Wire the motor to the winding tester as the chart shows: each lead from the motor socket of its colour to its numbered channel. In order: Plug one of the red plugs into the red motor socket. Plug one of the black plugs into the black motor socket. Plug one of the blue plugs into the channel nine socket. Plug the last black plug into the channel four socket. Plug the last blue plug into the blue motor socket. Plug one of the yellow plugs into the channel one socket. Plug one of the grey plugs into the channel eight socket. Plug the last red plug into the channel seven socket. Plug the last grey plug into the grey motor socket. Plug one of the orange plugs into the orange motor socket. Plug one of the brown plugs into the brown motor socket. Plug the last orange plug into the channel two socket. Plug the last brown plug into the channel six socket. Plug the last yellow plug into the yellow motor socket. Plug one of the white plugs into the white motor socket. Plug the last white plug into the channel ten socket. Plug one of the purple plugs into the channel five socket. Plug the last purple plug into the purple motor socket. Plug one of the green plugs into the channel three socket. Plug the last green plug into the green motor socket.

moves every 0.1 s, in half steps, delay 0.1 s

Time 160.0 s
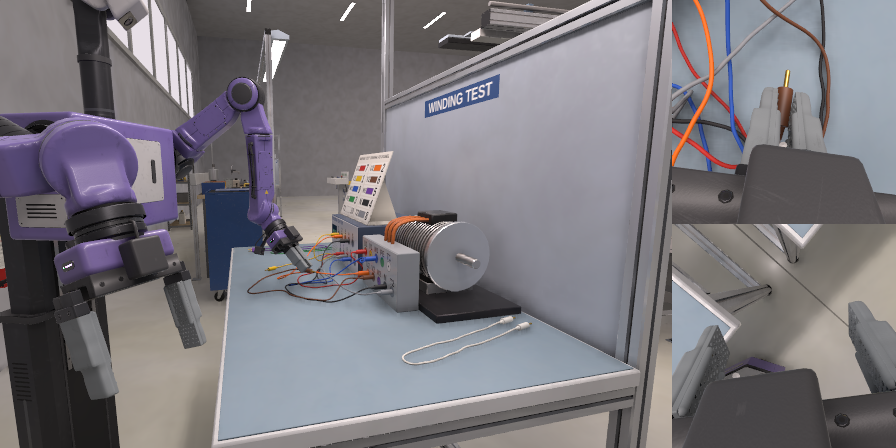C508 R455549338531594486458500409094e354502337 L479570513563571467454499411011e437448526

L494494650502460501500e496494554
L494492650503458499500
L494492650501460498500
L493492652500460500500
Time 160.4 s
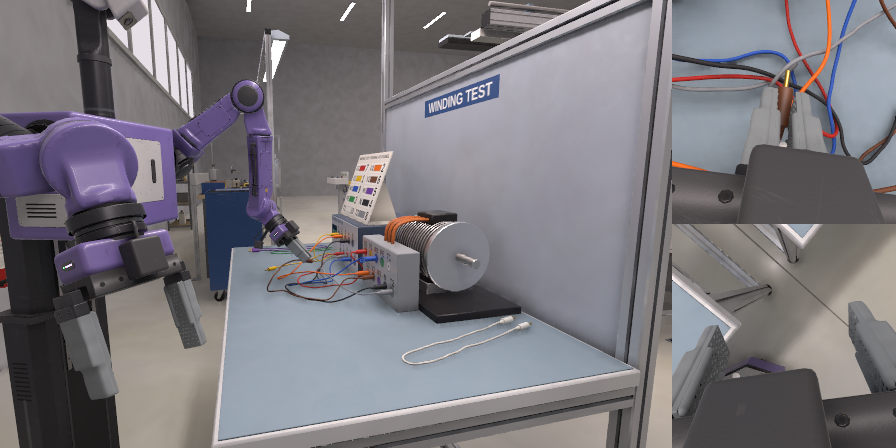C508 R455549338531594486458500409094e354502337 L478569538568571483475500403011e436447536

L493494652500460500500
L493494652502460501500
L491494651502458501500
L493494652502460501500
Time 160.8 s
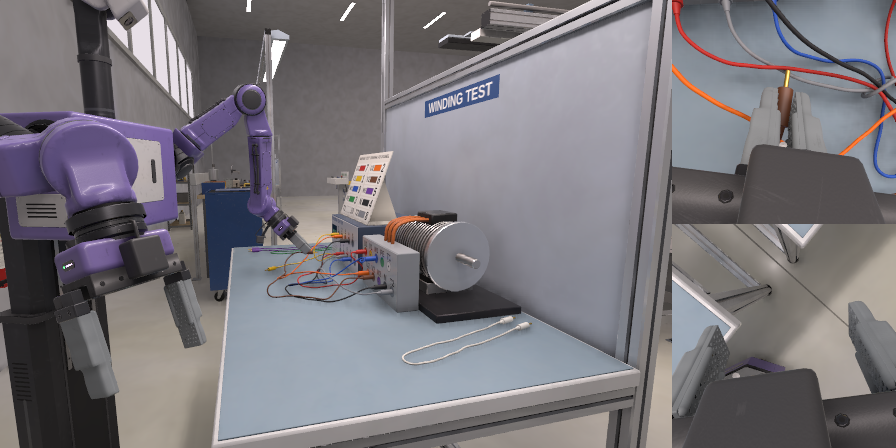C508 R455549338531594486458500409094e354502337 L476568564570571498498500400011e434447546

L493500652500460500500
L501514638500464500500
L522540607501472498500
L548552571
